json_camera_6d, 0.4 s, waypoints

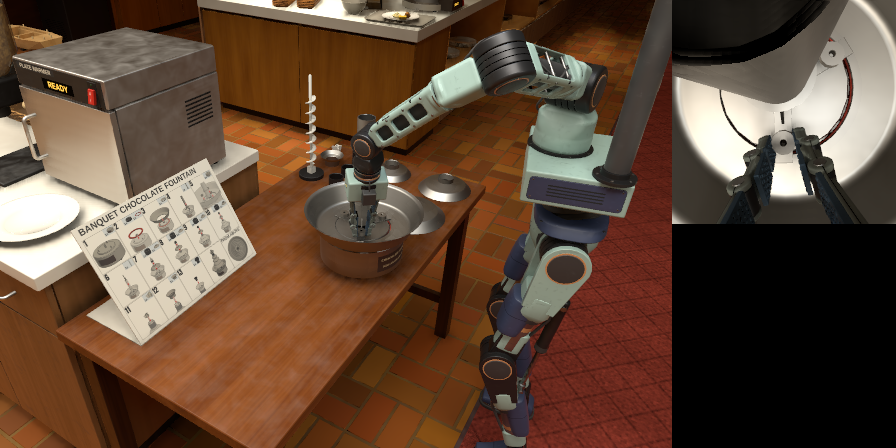R 67 10 1420, -3 70 71, 99 -7 12, 23. Base. Camera 923, 1 -84 -54
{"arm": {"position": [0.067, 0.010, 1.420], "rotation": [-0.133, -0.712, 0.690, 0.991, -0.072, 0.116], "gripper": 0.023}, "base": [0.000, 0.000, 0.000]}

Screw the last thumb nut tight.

{"arm": {"position": [0.064, 0.010, 1.421], "rotation": [0.395, -0.670, 0.628, 0.915, 0.229, -0.332], "gripper": 0.017}, "base": [0.000, 0.000, 0.000]}
